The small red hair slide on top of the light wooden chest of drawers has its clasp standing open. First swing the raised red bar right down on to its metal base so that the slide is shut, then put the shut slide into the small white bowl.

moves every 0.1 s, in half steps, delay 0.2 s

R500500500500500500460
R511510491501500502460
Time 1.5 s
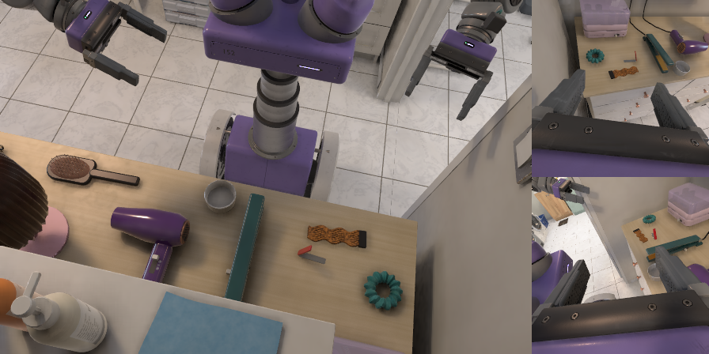C561 R453636380589533467462510408094e432573451 L583648368455549426415502553094e585561451

R528528480500500504460
R547544469501502506500
R560556459500502509500
R567562453501502511460
R569564452501502511460
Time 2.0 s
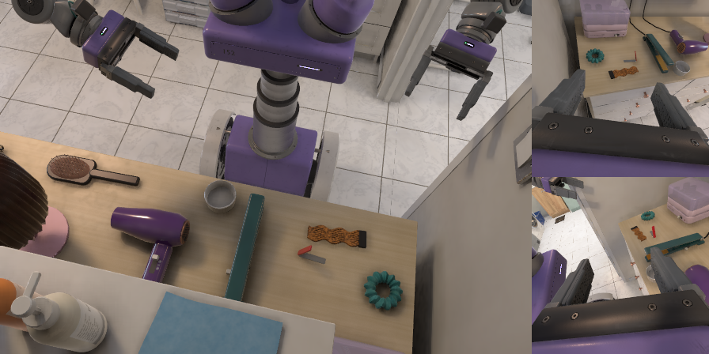C561 R460643375587536467461510408074e433574447 L583648368455549426415502553094e585561451

R567562453502504512460
R569562452501504513460
R571560451501502513461
R571560451501502513500
R570558449501504513500
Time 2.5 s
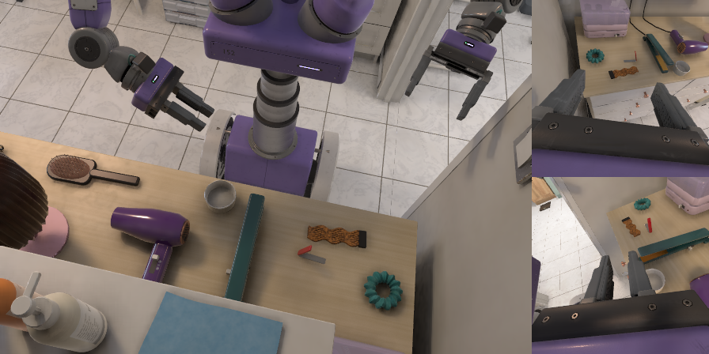C561 R479660362582545466459507409017e435579434 L583648368455549425415502553094e585561451

R572556448502504512500
R572554448502504512500
R574554449501502513500
R573552447501502513500
R575548446500504512500
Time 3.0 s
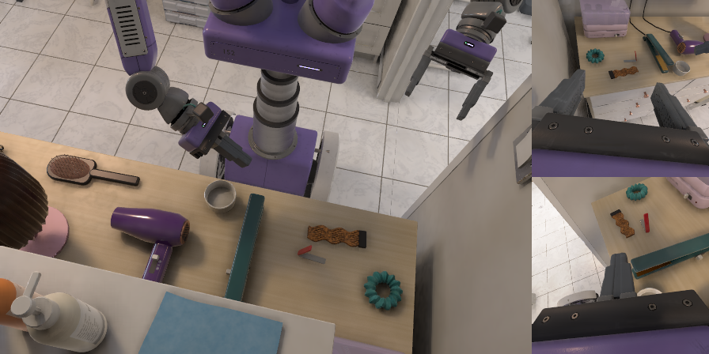C561 R498676348576555466456504410000e443587418 L583648368455549425415502553094e585561451

R577544445500504509500
R577540445500502509500
R568534450499502507500
R553524460
R532512475
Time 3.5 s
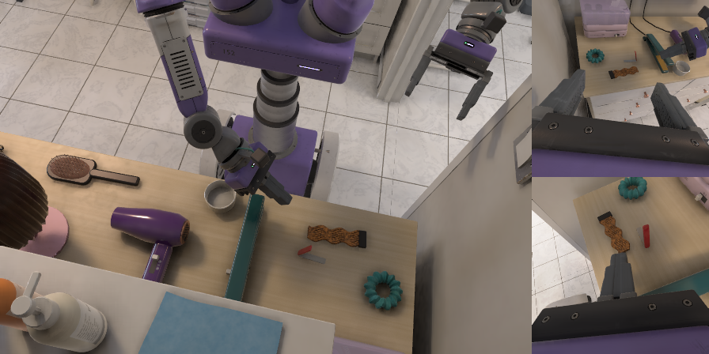C561 R519688333570563465455500411000e457598404 L583648368455549425415502553094e585561451

hold
hold
R500500500
hold
R499502494
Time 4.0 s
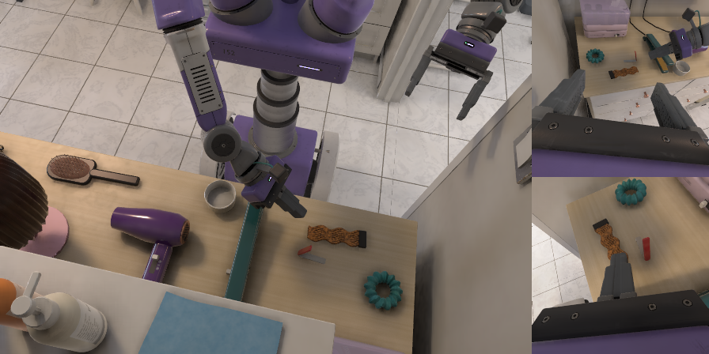C561 R524691329569563464454500411000e464602400 L583648368455549425415502553094e585561451

R492508474
R491518452
R501526437
R516528436
R533522453500500500500
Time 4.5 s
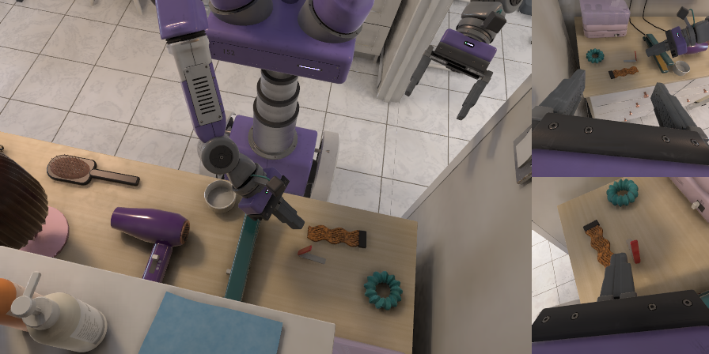C561 R523694322569563465454500411000e466606398 L583648368455549425415502553094e585561451

R542514474
R540514486
R534516490
R527522491
R525524491
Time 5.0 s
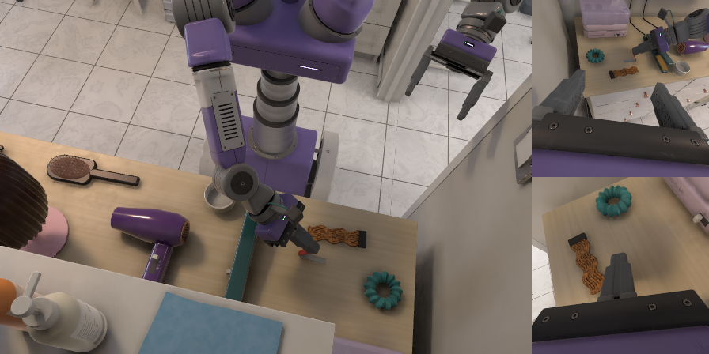C561 R532699313569563465455500411000e476619393 L583648368455549425415502553094e585561451

R519528494
R516530496
R510530497
R506524499
R502512499
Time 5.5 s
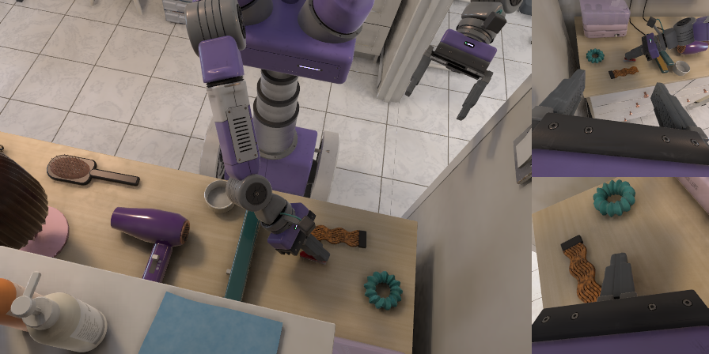C561 R538706311569563465455500411000e481627392 L583648368455549426415502553094e585561451

R500506500
hold
hold
R494498501501500502536
R489492504
R482492505
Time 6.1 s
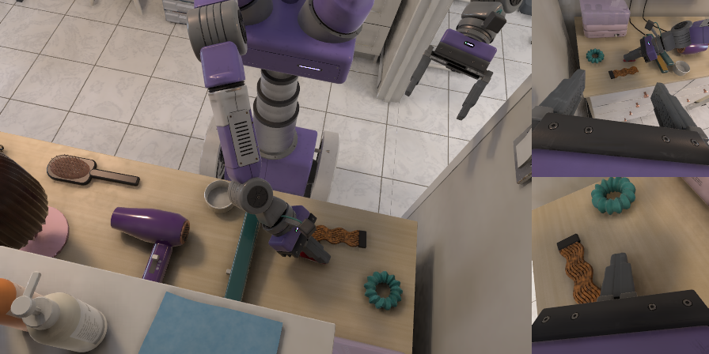C561 R539708310570562464454500411000e482630392 L583648368455549425415502553094e585561451

R479498507
R484500504
hold
hold
hold
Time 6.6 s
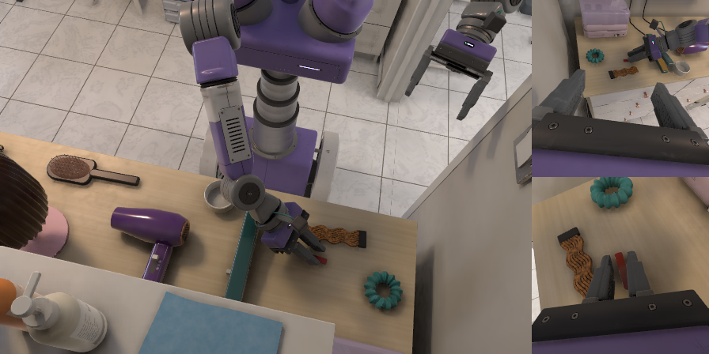C561 R534707312569563465454500411029e479627392 L583648368455549426415502553094e585561451

hold
hold
R503510498500500500473
R505518497
R503516498
hold
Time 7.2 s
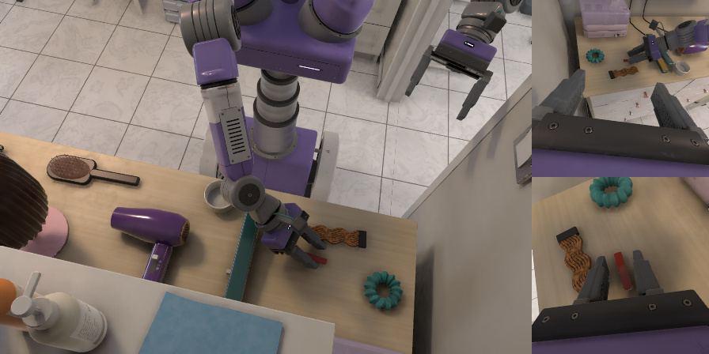C561 R535709312569563465455500411036e479628392 L583648368455549425415502553094e585561451

hold
hold
hold
hold
hold
R498478501
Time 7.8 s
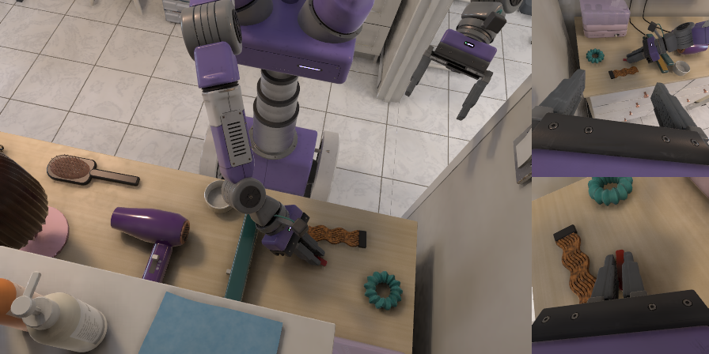C561 R535710311569563465455500411012e479630391 L583648368455549426415502553094e585561451

R493452504
R484432512
R476432518
R482454513
hold
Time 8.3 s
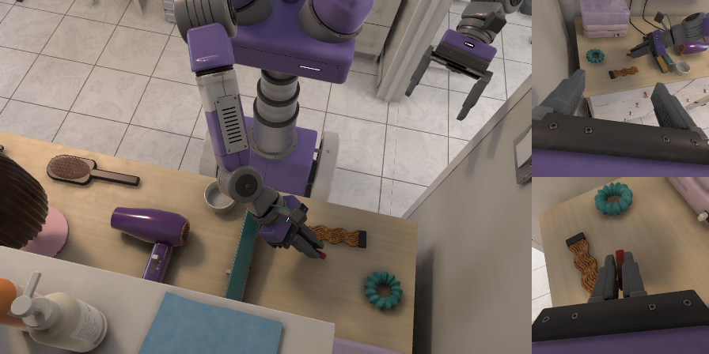C561 R532699313569563464454500411012e477621393 L583648368455549426415502553094e585561451

hold
hold
R483478510501502502500e499470510
R463458521503504505500
R445448533505506509500
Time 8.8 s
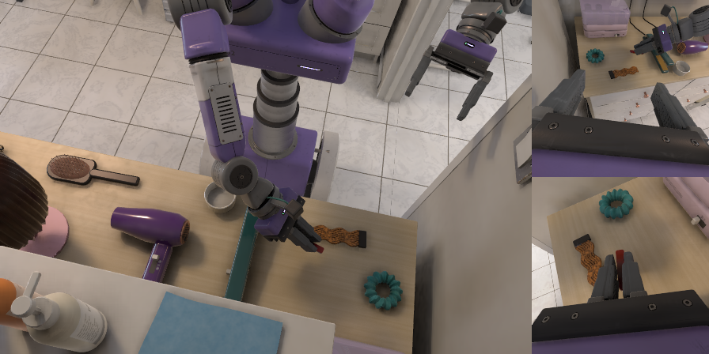C561 R531695314569563465454500411012e475615394 L583648368455549426415502553094e585561451

R432452543508508509500
R424460548509508511500
R418472551510506513500
R416486555510508513500
R416498555507508512500
